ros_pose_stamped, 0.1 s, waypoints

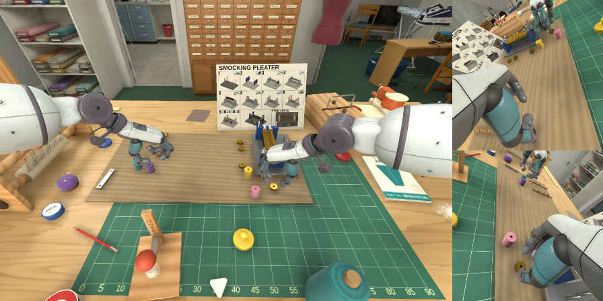R 641 -165 61, 0 0 -100, 50 87 0, 30, tips 22 32 153, 33 83 155, 9 83 155. L 706 249 82, 1 0 -100, -40 92 0, 14, tips 25 -34 133, 26 -83 135, 9 -54 93. Base. Head 0 41. Camera 193 2 584, 75 0 -66, 0 -100 0
right_pose: {position: {x: 0.6410, y: -0.1646, z: 0.0609}, orientation: {x: 0.259, y: 0.966, z: 0.001, w: 0.001}}
right_gripper: {position: 0.0305}
right_thumb: {thumb_x: 0.0217, thumb_y: 0.0323, thumb_z: 0.1534}
right_index: {index_x: 0.0333, index_y: 0.0833, index_z: 0.1547}
right_middle: {middle_x: 0.0088, middle_y: 0.0831, middle_z: 0.1545}
left_pose: {position: {x: 0.7061, y: 0.2493, z: 0.0823}, orientation: {x: -0.205, y: 0.979, z: 0.001, w: 0.004}}
left_gripper: {position: 0.0144}
left_thumb: {thumb_x: 0.0245, thumb_y: -0.0337, thumb_z: 0.1331}
left_index: {index_x: 0.0258, index_y: -0.0828, index_z: 0.1352}
left_middle: {middle_x: 0.0088, middle_y: -0.0541, middle_z: 0.0925}
base: {forward: 0.0000, left: 0.0000, turn_left: 0.000}
head: {pan: 0.000, tilt: 0.722}

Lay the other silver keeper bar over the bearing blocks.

right_pose: {position: {x: 0.6415, y: -0.1657, z: 0.0612}, orientation: {x: 0.260, y: 0.966, z: 0.002, w: 0.001}}
right_gripper: {position: 0.0309}
right_thumb: {thumb_x: 0.0217, thumb_y: 0.0325, thumb_z: 0.1534}
right_middle: {middle_x: 0.0095, middle_y: 0.0830, middle_z: 0.1545}
left_pose: {position: {x: 0.6983, y: 0.3490, z: 0.0724}, orientation: {x: -0.057, y: 0.998, z: 0.005, w: 0.002}}
left_gripper: {position: 0.0153}
left_thumb: {thumb_x: 0.0245, thumb_y: -0.0338, thumb_z: 0.1331}
left_index: {index_x: 0.0263, index_y: -0.0826, index_z: 0.1352}
left_middle: {middle_x: 0.0088, middle_y: -0.0546, middle_z: 0.0920}
base: {forward: -0.0003, left: -0.0002, turn_left: 0.000}
head: {pan: 0.000, tilt: 0.724}
